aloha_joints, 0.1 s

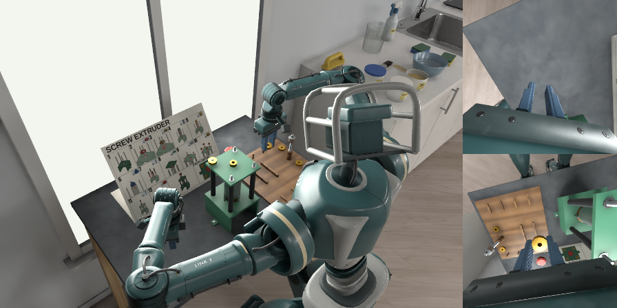R joints 111 33 -91 111 110 -93 -102, 380 -91 234, 0 0 -100, -1 100 0, 27. L joints 115 79 -123 124 -92 80 101, 352 340 85, 1 0 -100, 84 -54 1, 22. Torso joints 356. Base. Camera -268 654 1090, 55 -49 -68, -65 -76 2
[2.006, 1.385, -2.145, 2.170, -1.598, 1.396, 1.762, 0.20, 1.936, 0.574, -1.586, 1.941, 1.924, -1.631, -1.781, 0.25, 0.356, 0.000, 0.000, 0.000]

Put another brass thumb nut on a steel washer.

[2.006, 1.386, -2.146, 2.170, -1.598, 1.395, 1.761, 0.20, 1.941, 0.432, -1.541, 1.781, 1.939, -1.675, -2.113, 0.00, 0.356, 0.000, 0.000, 0.000]
